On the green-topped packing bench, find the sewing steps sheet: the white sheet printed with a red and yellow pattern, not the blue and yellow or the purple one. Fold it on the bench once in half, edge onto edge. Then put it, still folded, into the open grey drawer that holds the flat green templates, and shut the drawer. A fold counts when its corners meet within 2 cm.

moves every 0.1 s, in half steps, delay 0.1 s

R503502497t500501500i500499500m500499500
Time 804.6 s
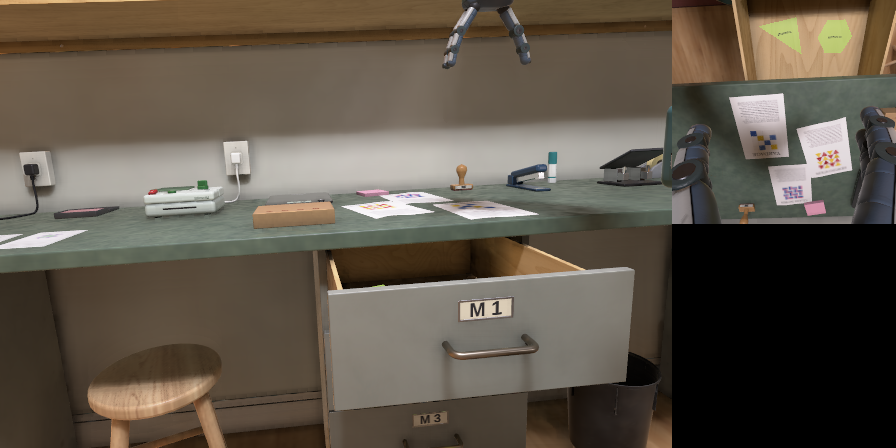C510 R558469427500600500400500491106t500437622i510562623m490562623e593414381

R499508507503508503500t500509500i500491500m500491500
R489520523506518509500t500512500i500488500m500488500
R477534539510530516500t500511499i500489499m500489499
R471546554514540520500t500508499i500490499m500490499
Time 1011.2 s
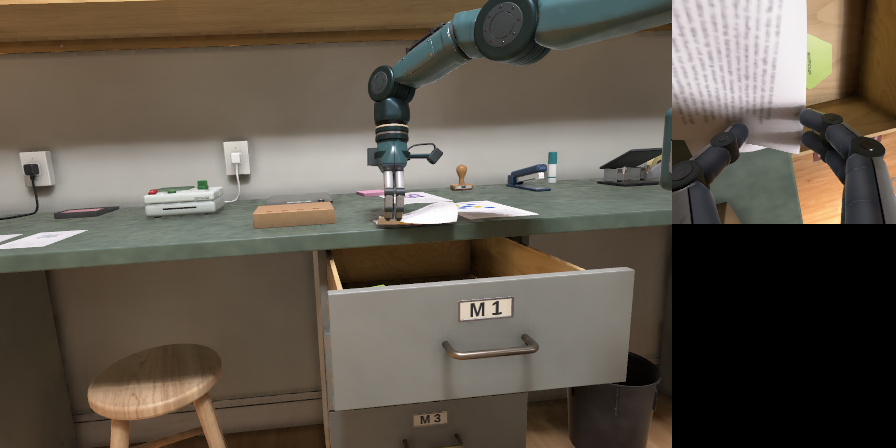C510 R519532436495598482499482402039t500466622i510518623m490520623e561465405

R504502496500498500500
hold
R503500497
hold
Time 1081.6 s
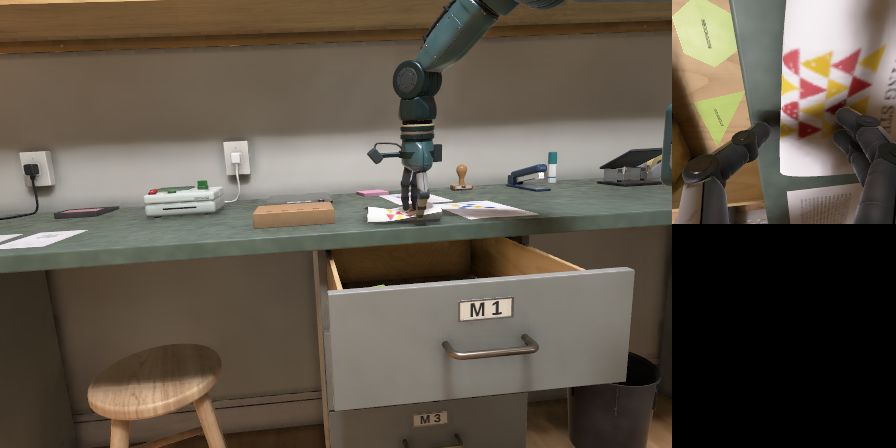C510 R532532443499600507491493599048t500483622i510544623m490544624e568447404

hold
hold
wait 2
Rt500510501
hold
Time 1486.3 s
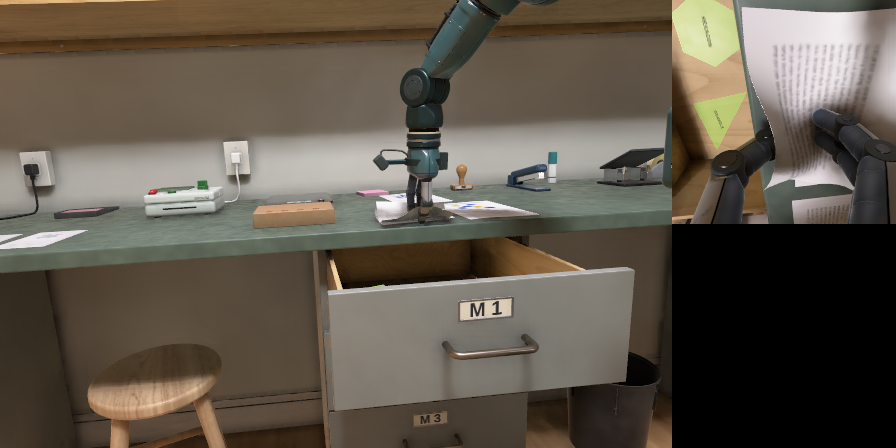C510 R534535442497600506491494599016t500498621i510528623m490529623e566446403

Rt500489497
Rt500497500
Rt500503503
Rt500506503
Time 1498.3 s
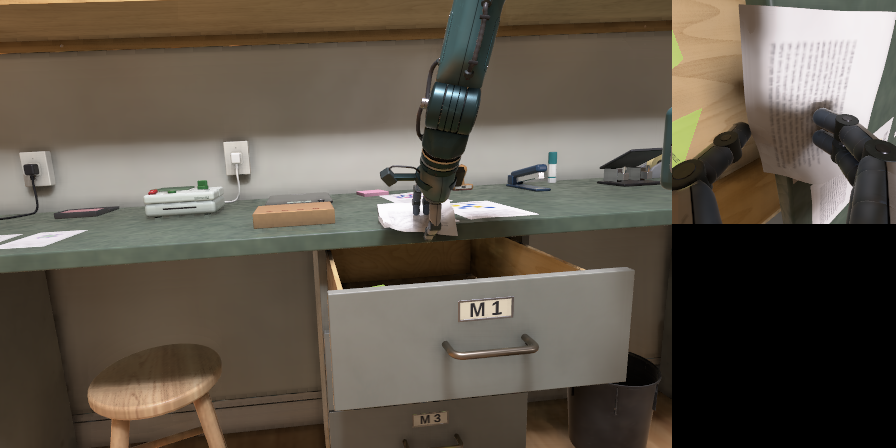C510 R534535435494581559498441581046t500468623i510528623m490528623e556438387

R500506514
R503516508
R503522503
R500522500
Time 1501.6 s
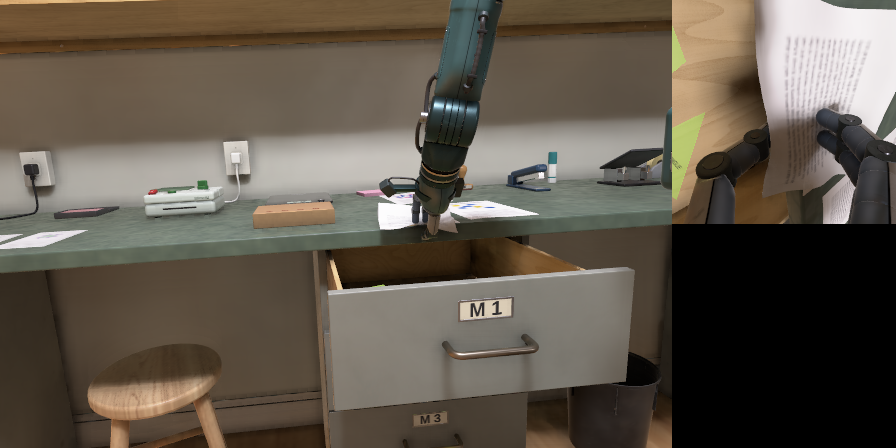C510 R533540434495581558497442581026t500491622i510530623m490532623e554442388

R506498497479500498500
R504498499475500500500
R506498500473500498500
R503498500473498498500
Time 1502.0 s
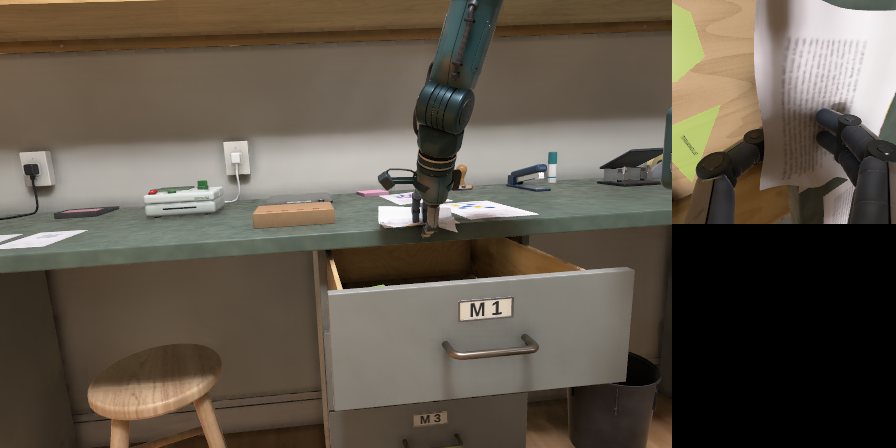C510 R534539434496589545497454589025t500491622i510530623m490531623e557439389

R503498500475498500500
R504498501473500501500
R503498500472500500500
R503498500470498498500
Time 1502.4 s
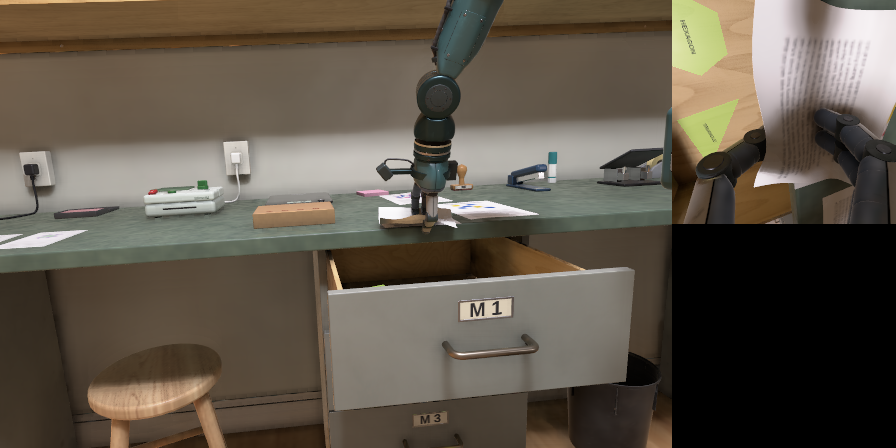C510 R534537434497596528496472596024t500491622i510528623m490530623e561439393

R503498500470498498500
R501500499472498500500
R501500499470500501500
R501500501469500500500
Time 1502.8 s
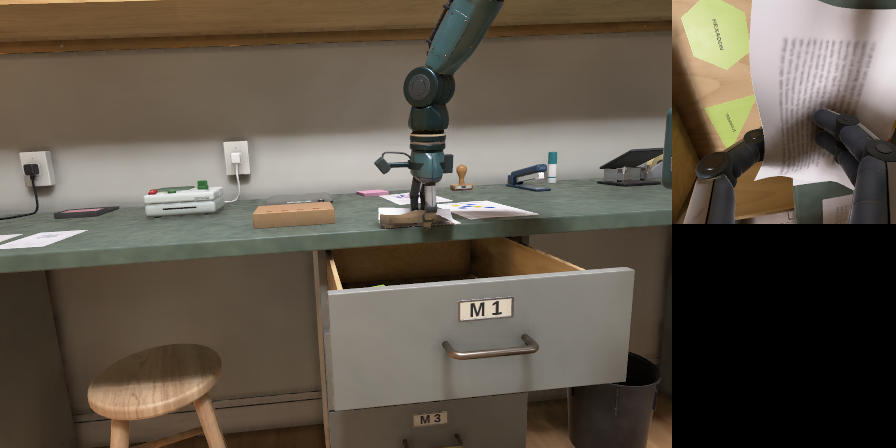C510 R534535435498600508495492600024t500491622i510528623m490530623e565441398

R501500501475498500500
R501502499480498500500
hold
R503506494494500500500
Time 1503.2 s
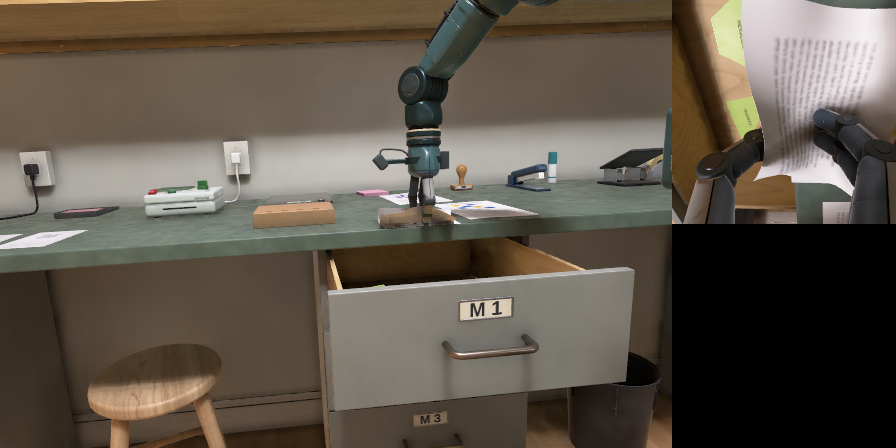C510 R533534435498600492495508600023t500491622i510528623m490528623e566447403

R503506494
hold
R503506497
R503506500
R503506506
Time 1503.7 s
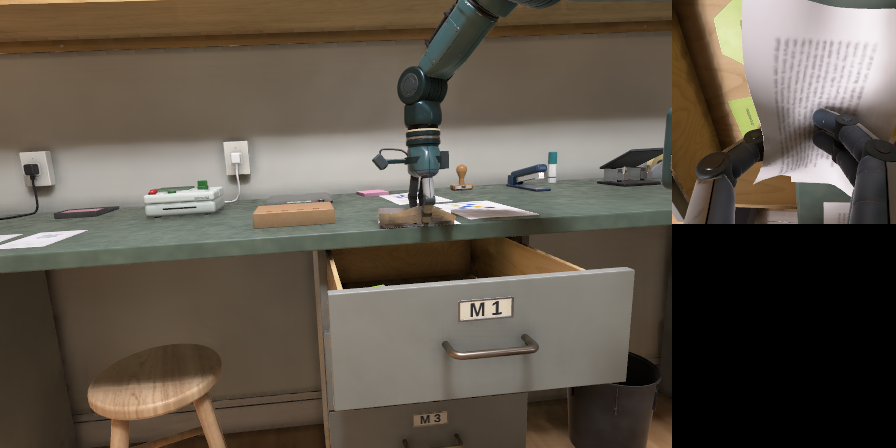C510 R533534435498600492495508600023t500491622i510528623m490528623e566447403

R501506513
R501506518
R501504521
R501504521
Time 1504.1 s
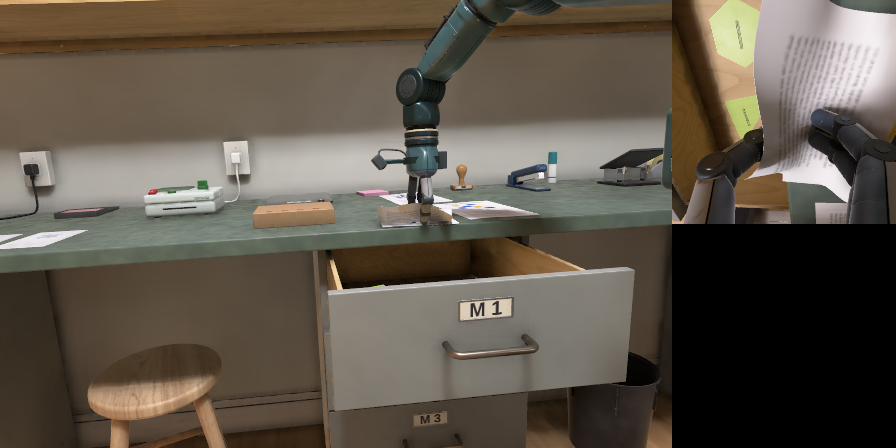C510 R533534438498600491495509599020t500491622i510526622m490525622e566450405

R501504521
R501504521
R501504516
R503504511
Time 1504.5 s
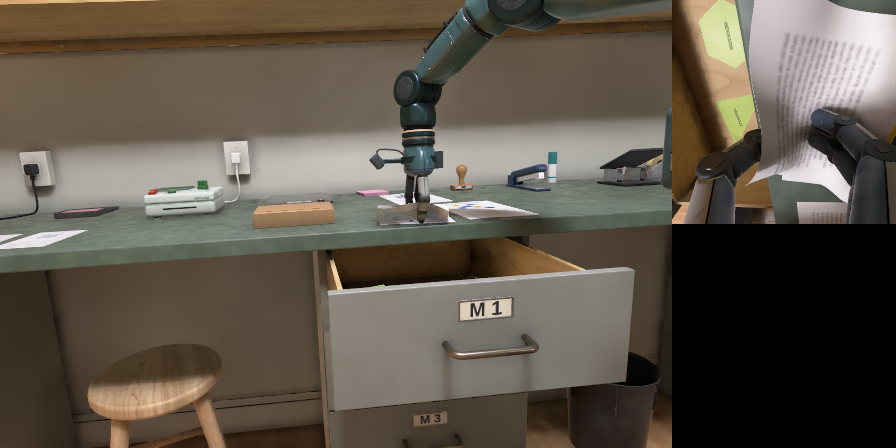C510 R533534443498600491495509599020t500491622i510526622m490525622e567454407

R503504506
hold
hold
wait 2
Ri500490501m500495501
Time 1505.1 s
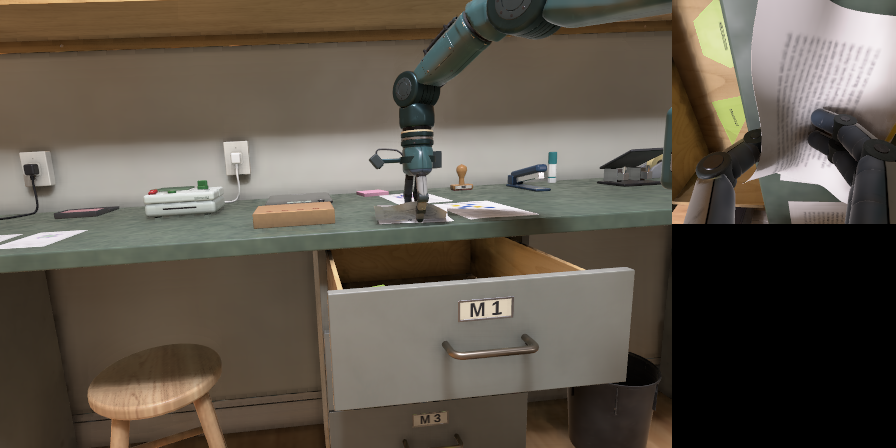C510 R533534445498600491495509599020t500491622i510526622m490525622e567456408

hold
hold
hold
hold
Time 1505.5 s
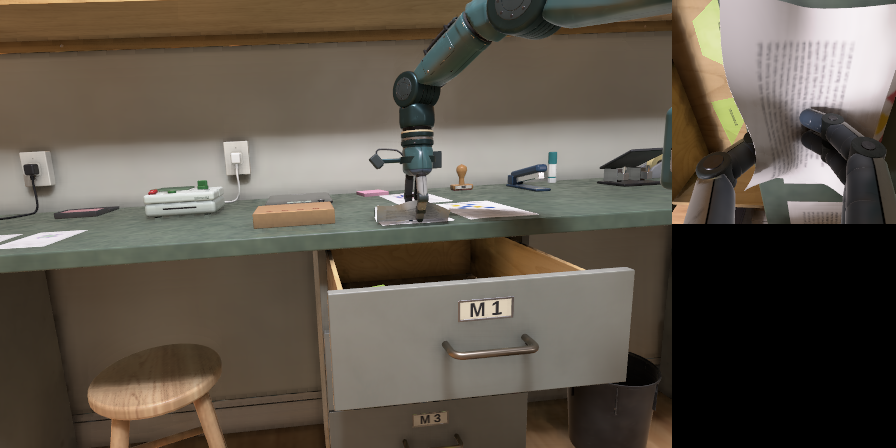C510 R533534445498600491495509599013t500491622i510518623m490519623e567456408

hold
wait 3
R501504499493500499500
R501504499487500499500
R501504499487500499500
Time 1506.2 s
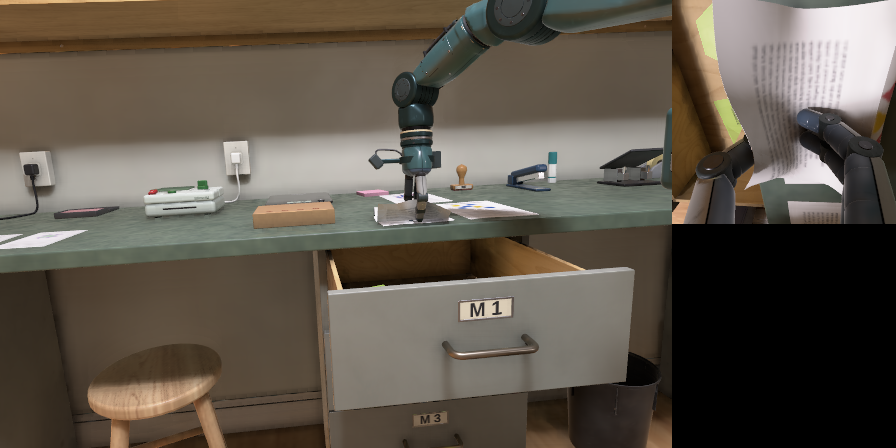C510 R533534445499599488495512599012t500491622i510516623m490518623e567458408

R503506497490500499500
R503506497
hold
hold
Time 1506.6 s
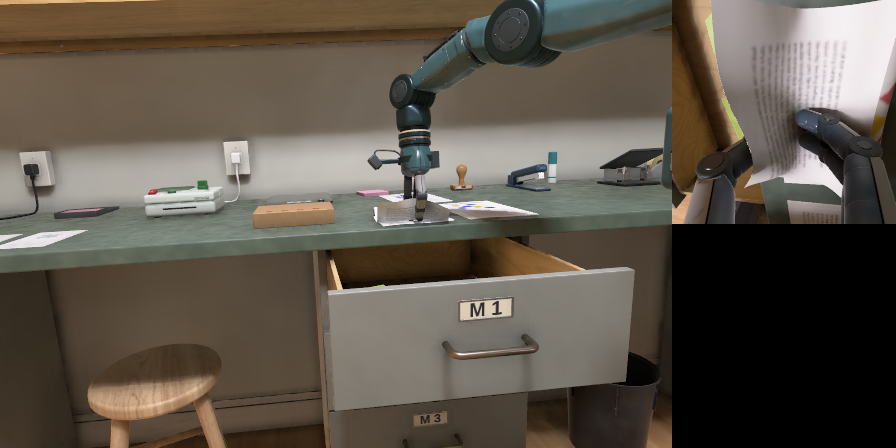C510 R533534445500599483495517598011t500491622i510515623m490517622e567466410

Ri500494500m500495501
hold
hold
hold
hold
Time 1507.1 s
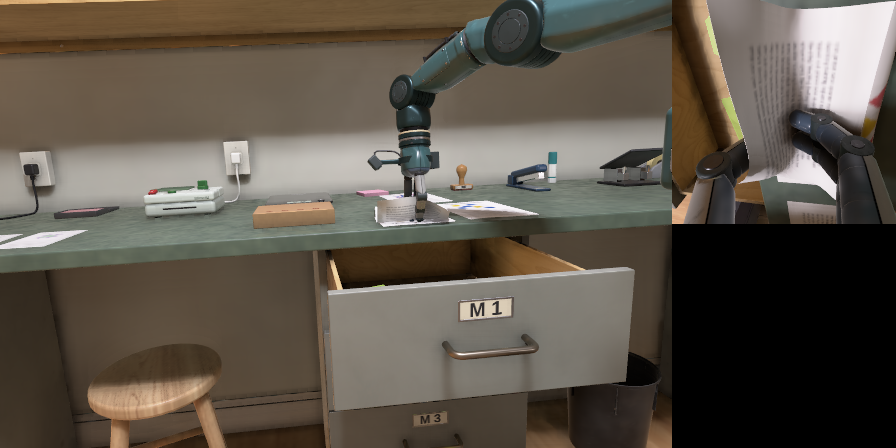C510 R533535445500598483495517598005t500491622i510510623m490511622e567466410

hold
hold
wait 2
R503504494510498501500
R503506494518498501500
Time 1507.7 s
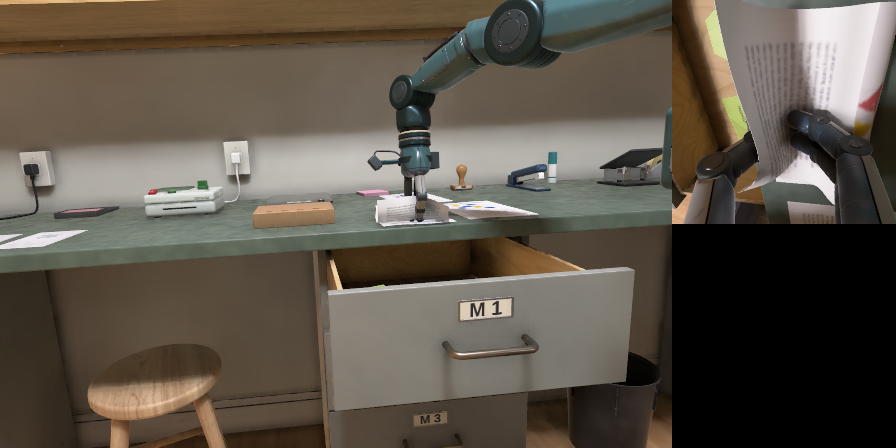C510 R533535445500598483495517598004t500491622i510509623m490510622e567466410

R503506492523498503500
R503506492521498504500
R504506493517498503500
R504506496513498501500
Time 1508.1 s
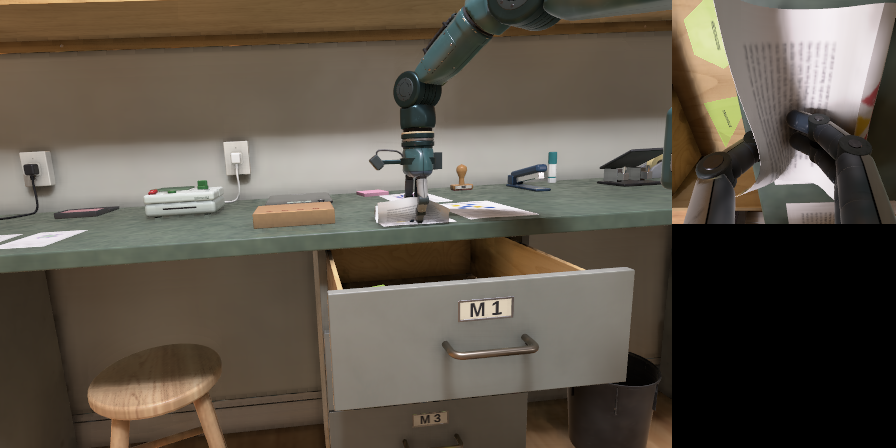C510 R533535445498600498493502600004t500491622i510509622m490510622e566452406

hold
hold
hold
Ri500513501m500514501
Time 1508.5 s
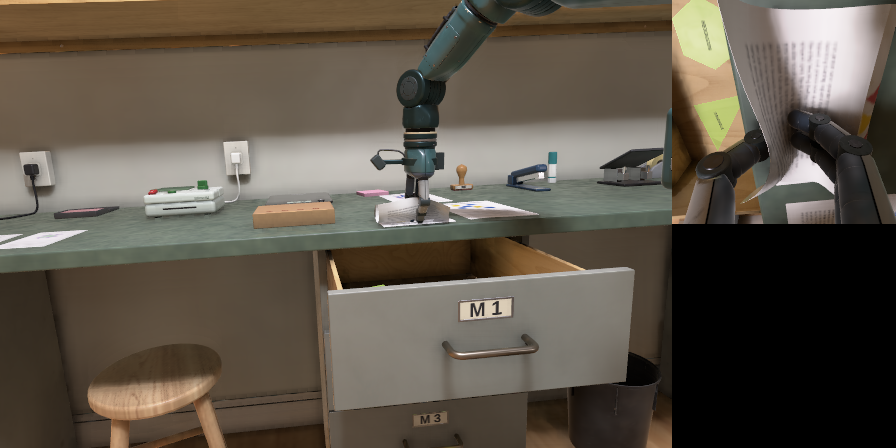C510 R533535444497600503492496600004t500492621i510509623m490511623e566449405

Ri500515502m500516502
Ri500515501m500517502
R501506499i500516501m500518501
Ri500516500m500517500
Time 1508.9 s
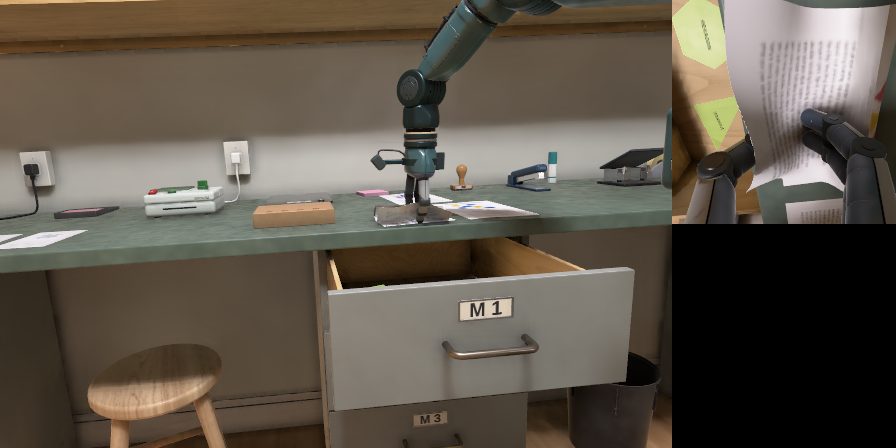C510 R533535444497600504492496600014t500492621i510521624m490521623e566449405

Rt500498501i500515500m500515500
Rt500497502
Rt500496503
Rt500494503
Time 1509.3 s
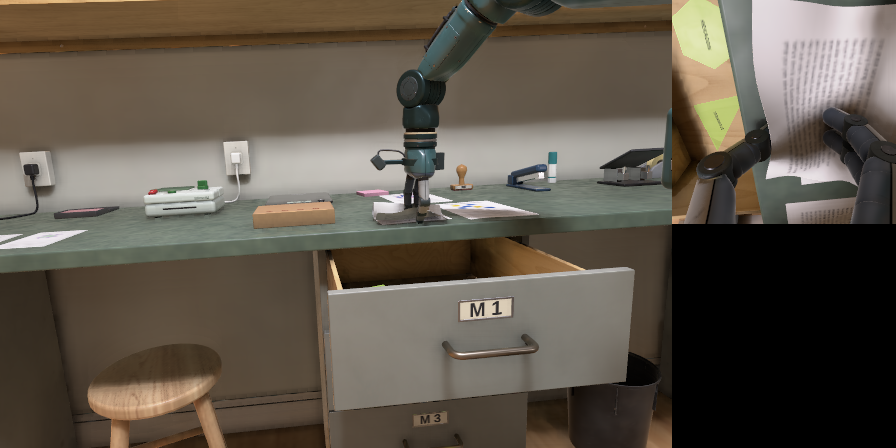C510 R533535444497600504492496600030t500492622i510536624m490537623e566449405

Rt500493503
Rt500492503
Rt500491503
hold
R501506499494500500500t500491502
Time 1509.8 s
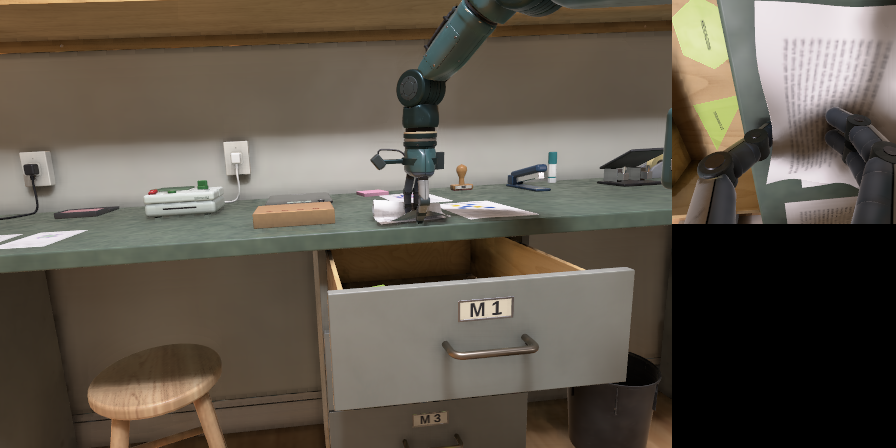C510 R533535444497600503492496600032t500491622i510537624m490538623e566449405

R501504499487500499500
R503504497487500499500t500493501
R503502497492500500500t500498500
Rt500504499
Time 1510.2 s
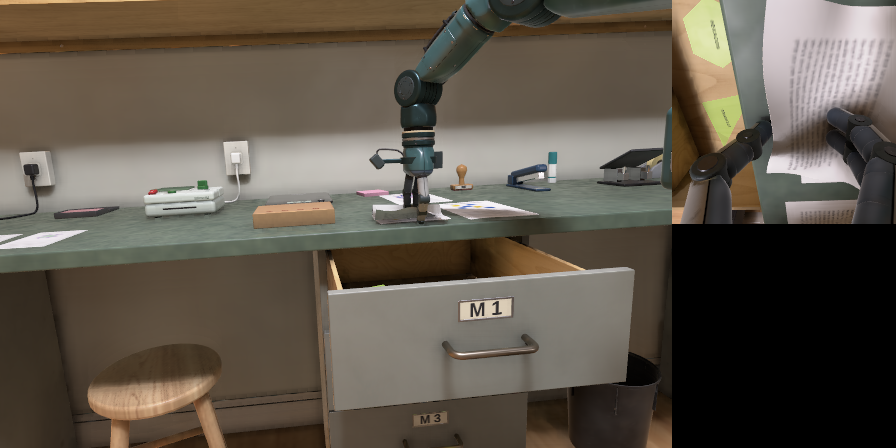C510 R533534445498600497492503600040t500484624i510538623m490539623e566452406

R501500499501500501500t500506499i500499500
hold
R503502497500500500500t500504499
hold
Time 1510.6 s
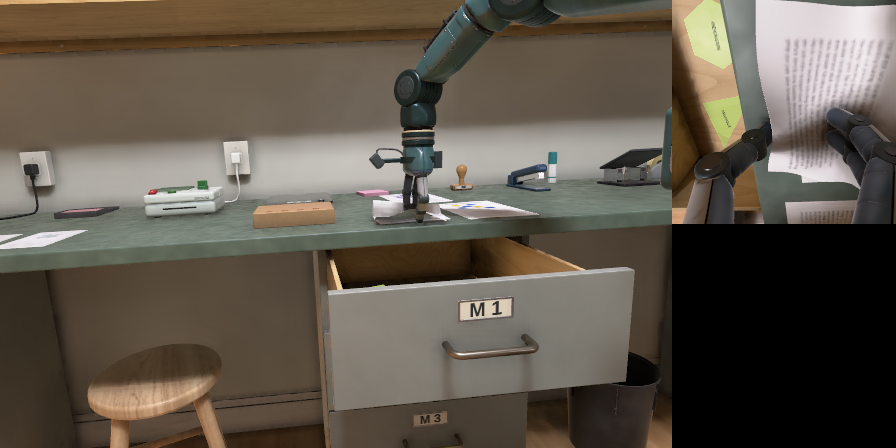C510 R532534445498600497492503600035t500489623i510538623m490539623e567452406

hold
hold
R501504499496500496500
R500504500493500493500
hold
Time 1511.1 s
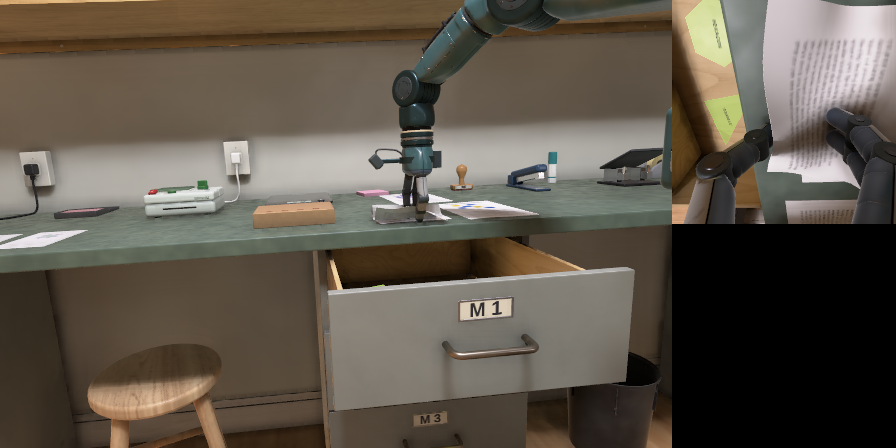C510 R533534445500600495492505600033t500491622i510538623m490539623e566454407

R503506497496500499500
hold
hold
Ri500492500m500492500
Ri500484500m500483500
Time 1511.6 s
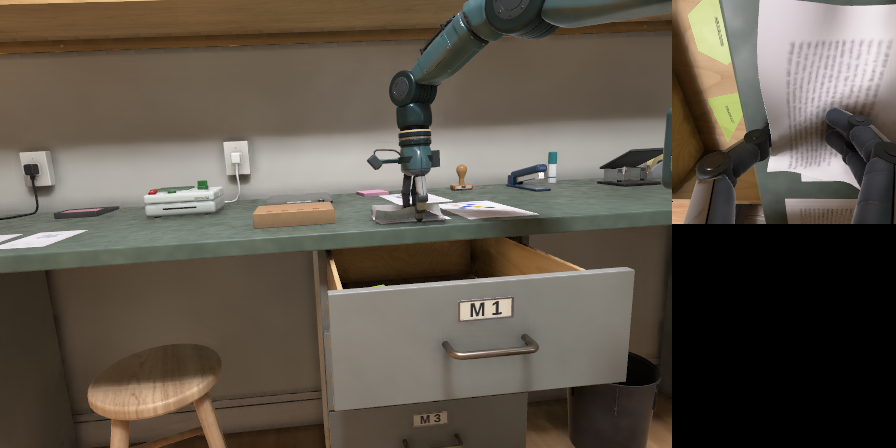C510 R532534445501600493492507599032t500491622i510537623m490538623e566456407

Ri500484500
Ri500488500m500488500
hold
hold
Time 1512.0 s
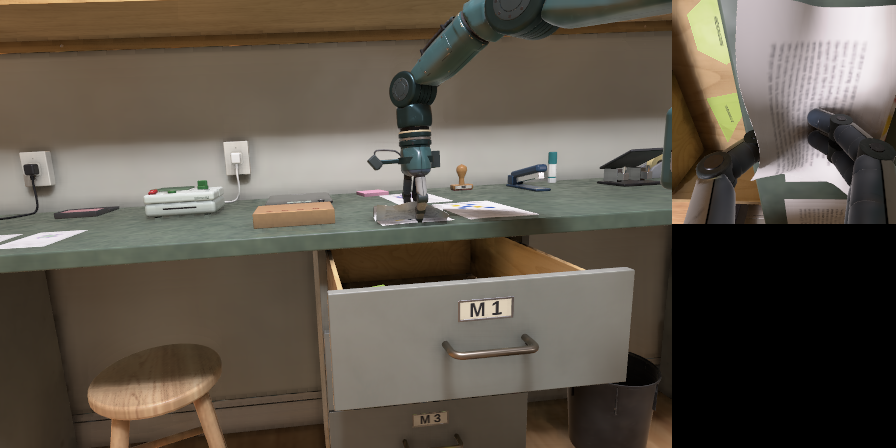C510 R533534445501600493492507599018t500491622i510522623m490523623e566457407

hold
R501504496500500500500
hold
hold
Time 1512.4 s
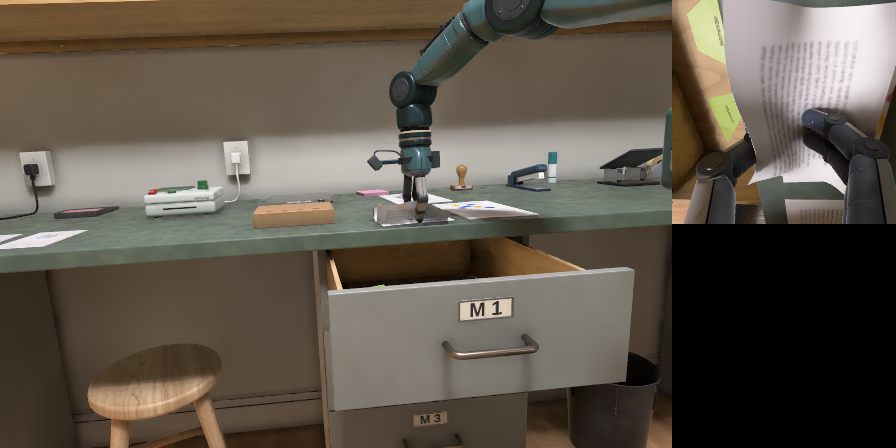C510 R533535445501600493493507599015t500491622i510520623m490521623e566457407

hold
R501504499493500499500
R501504499486500500500
R501504499486500500500
R503504497490500499500
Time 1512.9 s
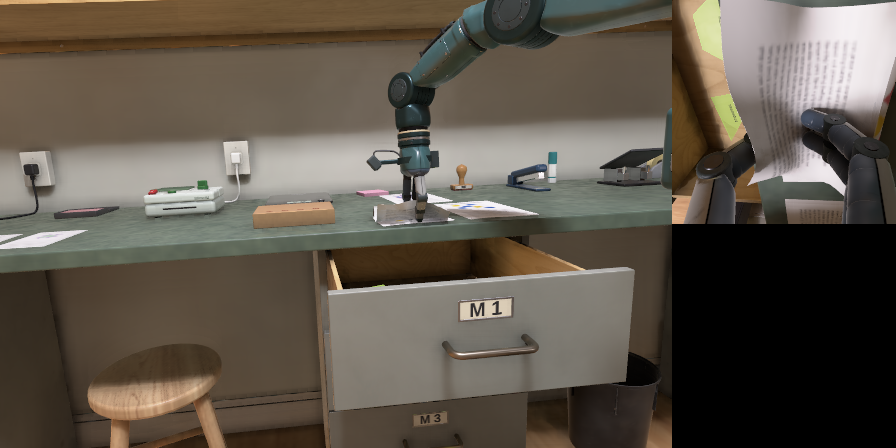C510 R532534445501599489493511599014t500491622i510519622m490520622e566461408

hold
R503506494497500500500
hold
hold
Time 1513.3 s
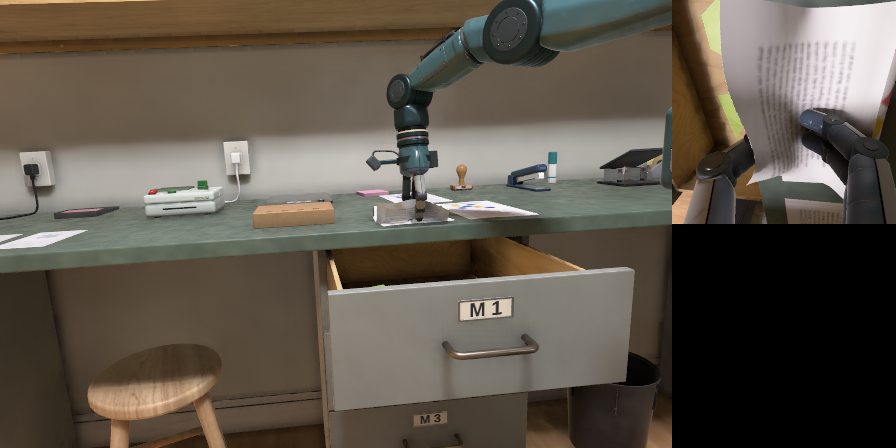C510 R532534445502599484493516599014t500491622i510518622m490520622e566466409

Ri500491501m500492501
Rm500491501
hold
hold
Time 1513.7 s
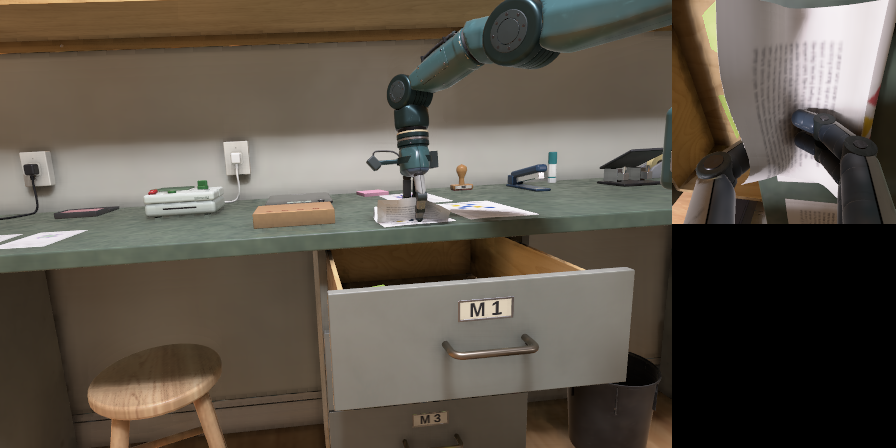C510 R533534445502599484493516598006t500491622i510511623m490512623e566466409

hold
hold
hold
hold
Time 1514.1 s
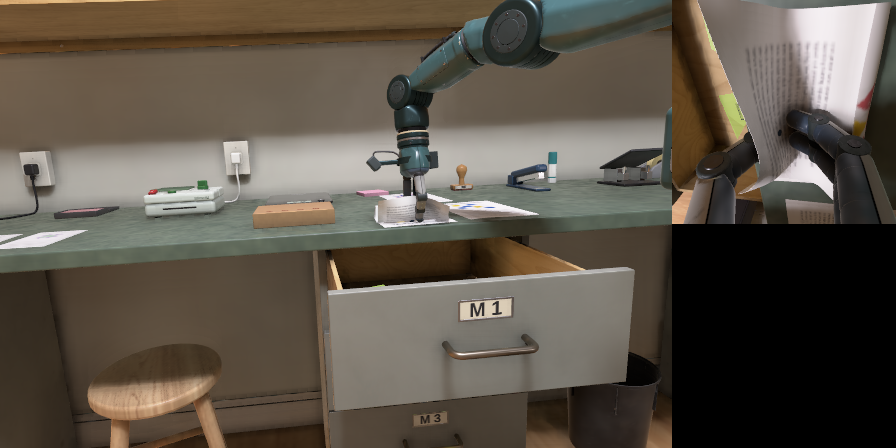C510 R533535445502599484493516598004t500491622i510508623m490510623e566467409

hold
R501504496507498501500
R501504493516498501500
R503506492520496503500
R503506492520496503500
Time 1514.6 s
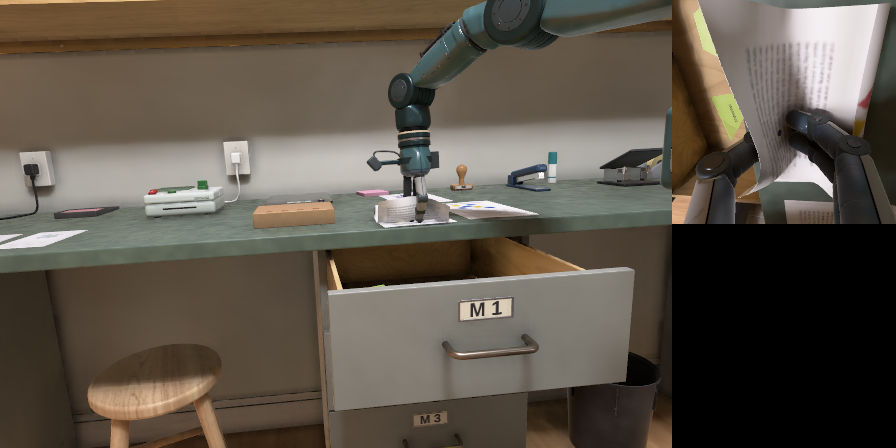C510 R532535445501600491492509599003t500491622i510508622m490509623e566460408

R501506493516498501500
R503506494510498501500
hold
hold
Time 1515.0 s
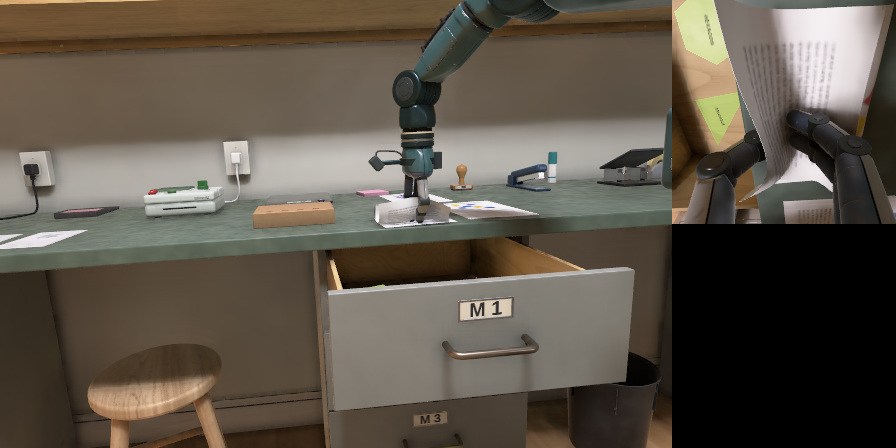C510 R533535444500600502489498599003t500492622i510509623m490510623e566451405

hold
Ri500509500m500510500
hold
hold
Ri500505501m500505501
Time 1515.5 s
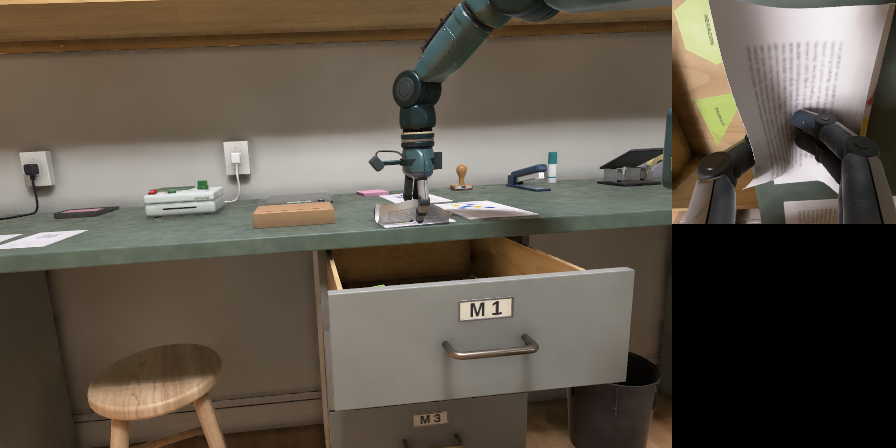C510 R533535444500600501489498599008t500492621i510514622m490516622e566451405

hold
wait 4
R501504499503498500500
R501504499506498500500
R501504499503498500500
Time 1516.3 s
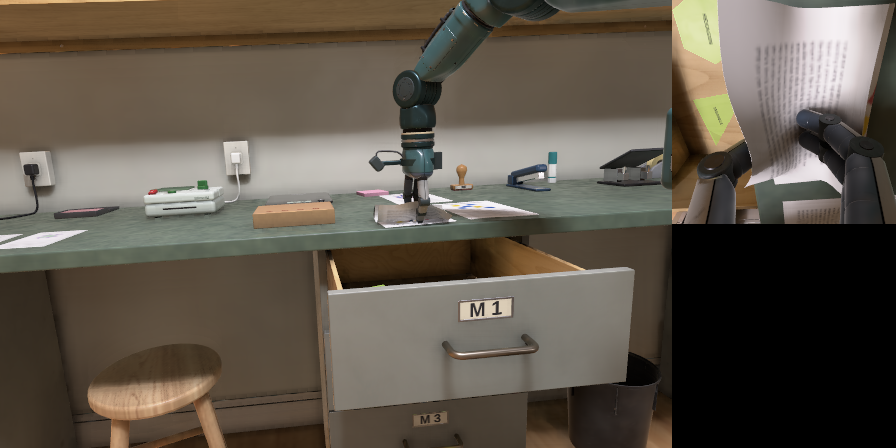C510 R533535444500600504489496599010t500493621i510516623m490518623e565450404

hold
hold
Ri500510500m500511500
hold
hold
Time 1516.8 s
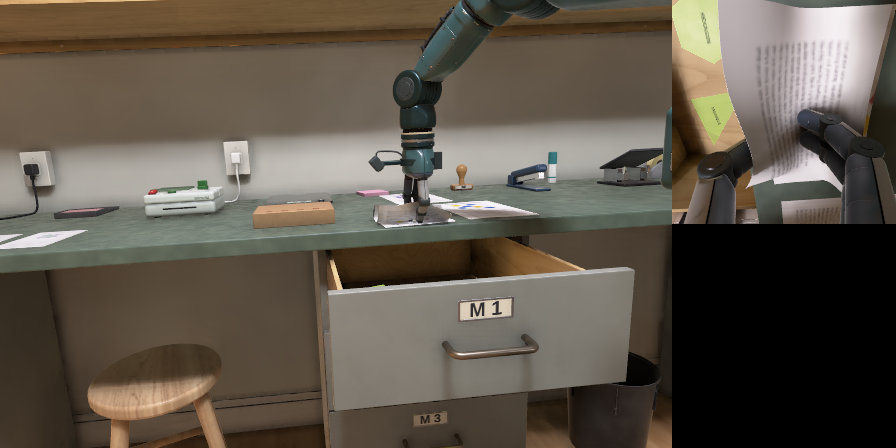C510 R533535444500600504488496599011t500493621i510518623m490519623e565450405

hold
hold
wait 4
Ri500509500m500509500
hold
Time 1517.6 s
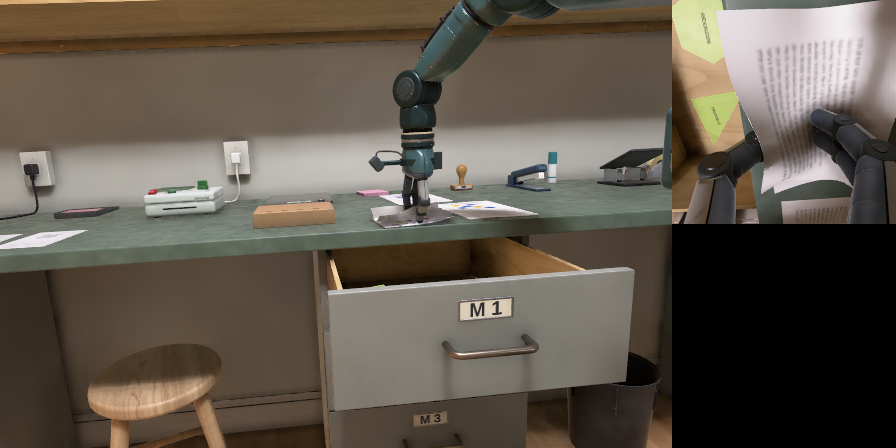C510 R533535444500600504488496599020t500493621i510526623m490528623e565450405

hold
hold
hold
hold
hold
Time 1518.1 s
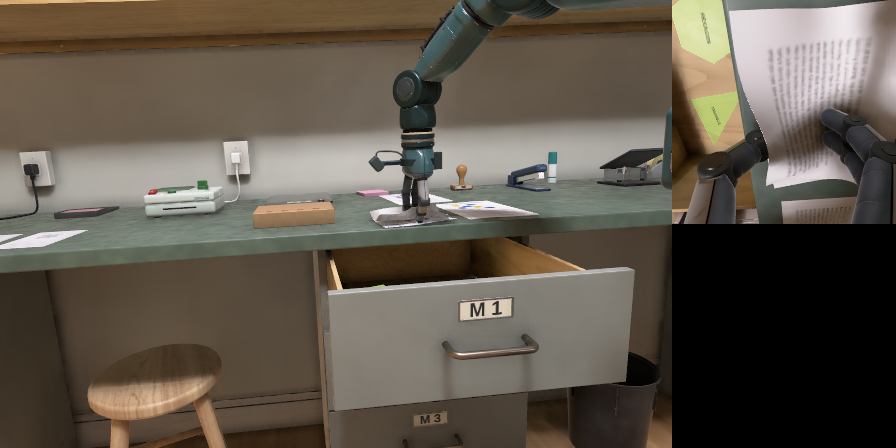C510 R533535444500600504488496599028t500493621i510534623m490536623e565450405

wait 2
R503504497496500507500
R504502499493500516500
R506502500491500517500
R504502499490498516500
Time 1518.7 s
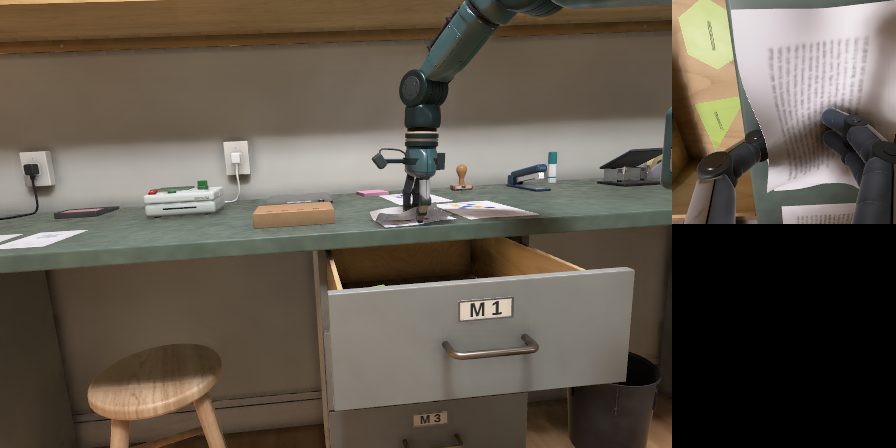C510 R533535444493600500488499599029t500492622i510534623m490537622e567449406

R503502500491500514500
R503502500493500510500
hold
hold
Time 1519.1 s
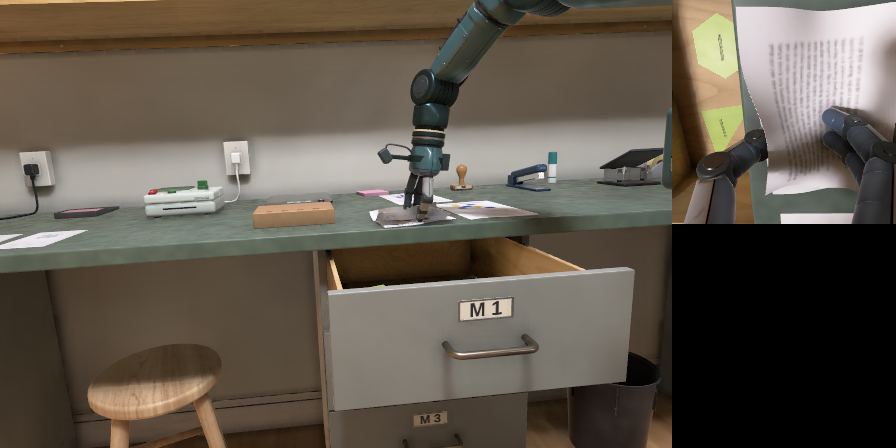C510 R533534445485599496488503599030t500492622i510534623m490536622e571449408

R501504496499500501500
Ri500492501
Ri500486501
hold
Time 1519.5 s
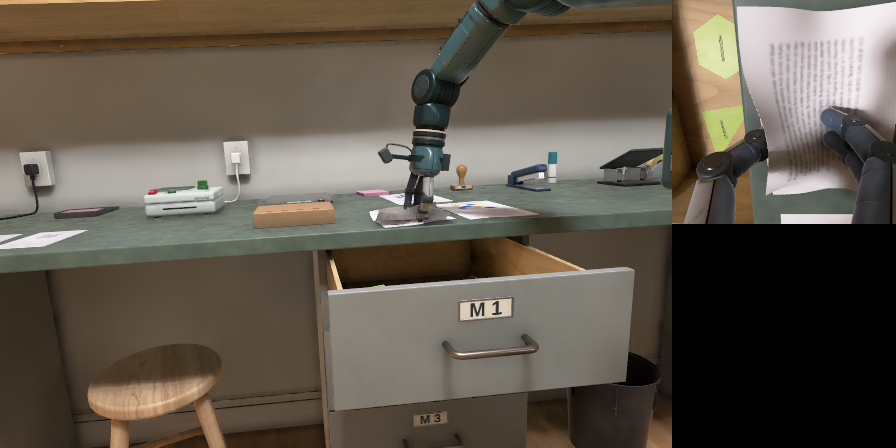C510 R533534445484599496488503599028t500492622i510531623m490536622e571449408

Ri500492500
hold
hold
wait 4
R500504497500500492500
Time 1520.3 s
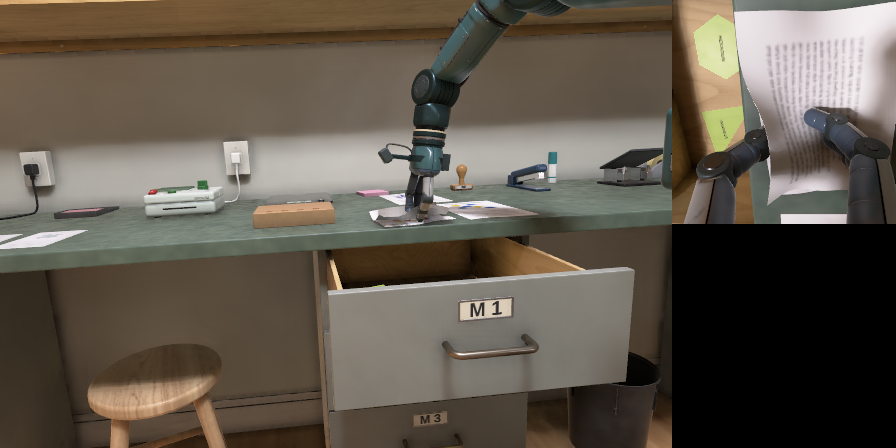C510 R533534445484599496488503599023t500491622i510521624m490536622e571449408

R500504497500500483500
R500504497502500479500
R500504497502500479500
R500502497502500479500
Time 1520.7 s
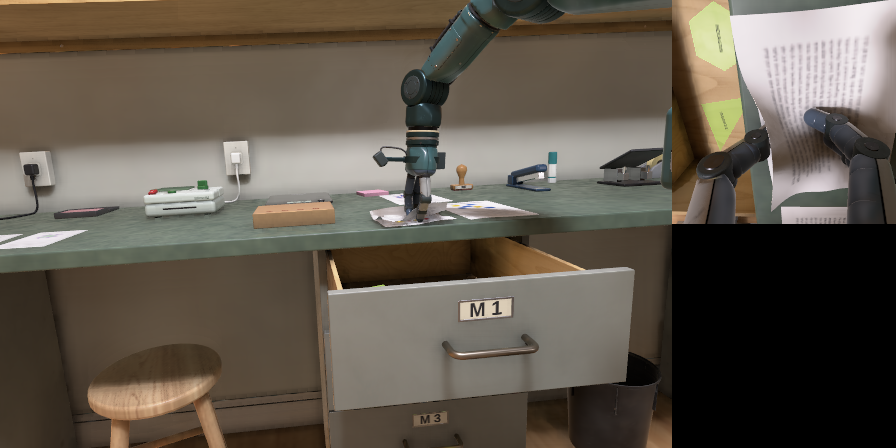C510 R533534445497600497488503599023t500491622i510521624m490537622e566453406

R499502496503500477500
R499504496503500477500
R499504496502500479500
R500504497500500483500
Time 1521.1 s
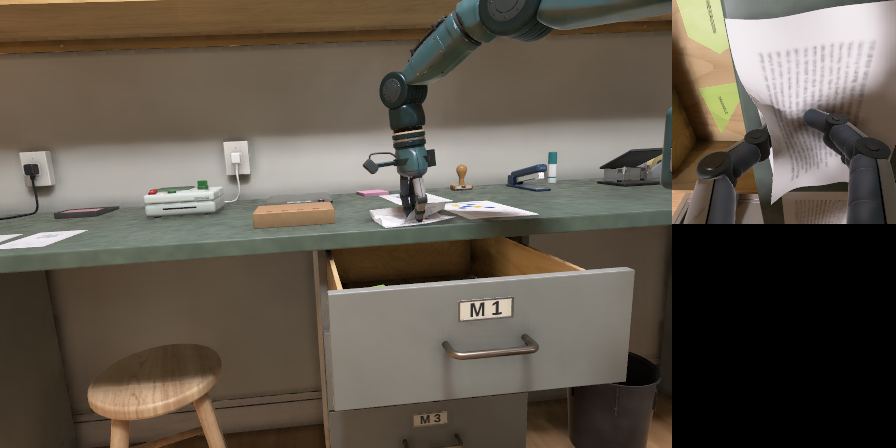C510 R532534445511599498488503599023t500491622i510521623m490537623e562459405

R501504496501500487500
hold
Ri500502501
R504504496499500499500
